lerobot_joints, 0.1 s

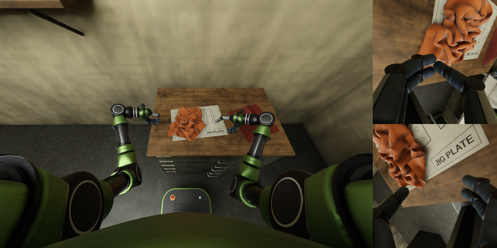R joints 25 6 107 72 -99 112, 523 -239 174, 21 45 -87, -36 -79 -49, 84, tips 0 -51 146, 12 50 146, -12 50 147. L joints 18 14 92 76 -99 105, 570 190 160, 13 -55 -83, 20 -80 56, 0, tips 0 6 144, 12 -7 145, -12 -6 145. Torso joints 678. Base. Head 0 57. Camera 104 0 850, 54 0 -84, 0 -100 0
{"right_j1.pos": 25.3, "right_j2.pos": 6.4, "right_j3.pos": 107.2, "right_j4.pos": 71.5, "right_j5.pos": -98.7, "right_j6.pos": 111.8, "right_grip.pos": 67, "right_thumb_x.pos": 0.0, "right_thumb_y.pos": -50.9, "right_thumb_z.pos": 145.9, "right_index_x.pos": 11.5, "right_index_y.pos": 50.4, "right_index_z.pos": 146.5, "right_middle_x.pos": -11.5, "right_middle_y.pos": 49.9, "right_middle_z.pos": 146.5, "left_j1.pos": 18.4, "left_j2.pos": 14.4, "left_j3.pos": 91.9, "left_j4.pos": 76.1, "left_j5.pos": -98.8, "left_j6.pos": 104.8, "left_grip.pos": 0, "left_thumb_x.pos": 0.0, "left_thumb_y.pos": 6.4, "left_thumb_z.pos": 143.8, "left_index_x.pos": 11.5, "left_index_y.pos": -6.7, "left_index_z.pos": 145.3, "left_middle_x.pos": -11.5, "left_middle_y.pos": -6.5, "left_middle_z.pos": 145.3, "t1.pos": 678.2, "forward.pos": 0.0, "left.pos": 0.0, "turn_left.pos": 0.0, "pan.pos": 0.0, "tilt.pos": 57.4}

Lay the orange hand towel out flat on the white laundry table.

{"right_j1.pos": 16.5, "right_j2.pos": 7.2, "right_j3.pos": 106.9, "right_j4.pos": 63.0, "right_j5.pos": -91.8, "right_j6.pos": 114.4, "right_grip.pos": 57, "right_thumb_x.pos": 0.0, "right_thumb_y.pos": -43.9, "right_thumb_z.pos": 145.9, "right_index_x.pos": 11.5, "right_index_y.pos": 41.4, "right_index_z.pos": 146.5, "right_middle_x.pos": -11.5, "right_middle_y.pos": 40.9, "right_middle_z.pos": 146.5, "left_j1.pos": 15.1, "left_j2.pos": 7.7, "left_j3.pos": 101.7, "left_j4.pos": 67.7, "left_j5.pos": -92.7, "left_j6.pos": 109.8, "left_grip.pos": 11, "left_thumb_x.pos": 0.0, "left_thumb_y.pos": 13.4, "left_thumb_z.pos": 144.8, "left_index_x.pos": 11.5, "left_index_y.pos": -12.7, "left_index_z.pos": 146.3, "left_middle_x.pos": -11.5, "left_middle_y.pos": -12.5, "left_middle_z.pos": 146.3, "t1.pos": 678.2, "forward.pos": 0.1, "left.pos": 0.0, "turn_left.pos": 0.0, "pan.pos": 0.1, "tilt.pos": 57.3}
